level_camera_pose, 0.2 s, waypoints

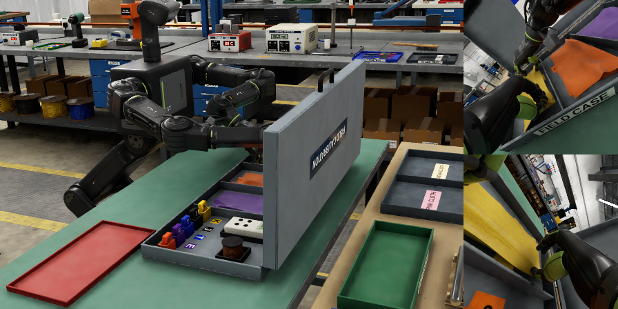R 243 646 1665, 52 85 12, 41 -37 83, 39, tips 16 20 124, 24 74 125, 6 74 125, -10 40 66, -21 39 60. L 59 648 1729, 23 97 -12, -87 26 43, 0, tips 18 -48 121, 25 -56 125, 7 -51 123, -10 -43 56, -22 -41 51. Base. Camera 679, -2 34 94, 100 5 0
R561661666552585512541463583039t500500500i500500500m500500500r500500500l500500500 L515662682523597488413526543000t500500500i500500500m500500500r500500500l500500500 B500500500

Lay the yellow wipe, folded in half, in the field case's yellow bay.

R561662666551585513541463583044t501496500 L515662682523597489413526543000t500482491i496515494m498508496
